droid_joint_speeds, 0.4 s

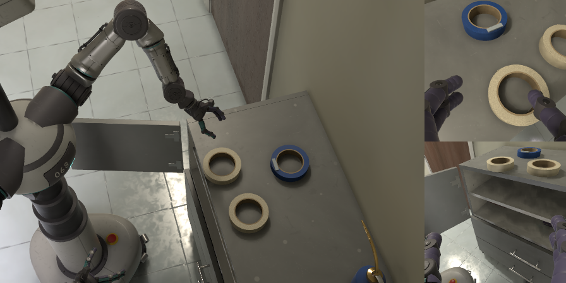R joints 111 54 23 110 39 -39 -62, 304 -119 903, 16 93 -32, 99 -17 2, 83, tips 0 -50 96, 8 49 97, -8 49 97. L joints 156 44 -18 122 -1 23 50, 363 353 940, 72 10 -68, 14 -99 0, 52, tips 0 32 96, 8 -31 97, -8 -31 97. Torso joints 316. Camera 775 -437 2358, -24 45 -86, 88 48 0

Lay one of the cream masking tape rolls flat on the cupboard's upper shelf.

[-0.01, 0.00, 0.00, -0.01, 0.00, 0.00, 0.00, 0.00, 0.000, 0.000, 0.000, 0.000, 0.000, 0.000, 0.000, 0.000, 0.000, 0.00, 0.00, -0.01, 0.00, -0.01, 0.00, 0.01, 0.37, 0.000, 0.000, 0.000, 0.000, 0.000, 0.000, 0.000, 0.000, 0.000, -0.085]
